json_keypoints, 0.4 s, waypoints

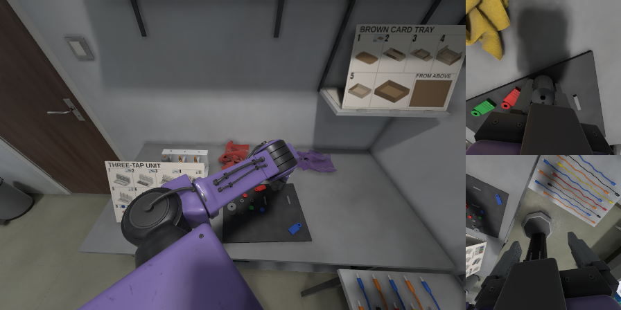R 392 -161 492, 0 0 -100, 0 -100 0, 94. L 591 340 37, 0 0 -100, 35 -94 0, 40. Base. Head 53 45. Camera 99 65 783, 42 56 -71, 80 -60 0
{"right": {"points": [392.0, -161.5, 612.4, 392.1, -104.4, 492.5, 392.3, -218.4, 492.4]}, "left": {"points": [590.8, 339.7, 157.4, 601.4, 311.4, 37.4, 580.3, 367.6, 37.3]}, "base": [0.0, 0.0, 0.000], "head": [0.928, 0.791]}

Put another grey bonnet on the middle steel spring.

{"right": {"points": [392.1, -161.9, 612.9, 392.2, -104.8, 493.0, 392.4, -218.8, 492.8]}, "left": {"points": [587.4, 343.3, 187.0, 596.5, 319.0, 67.1, 578.4, 367.2, 67.0]}, "base": [0.1, -0.1, 0.000]}
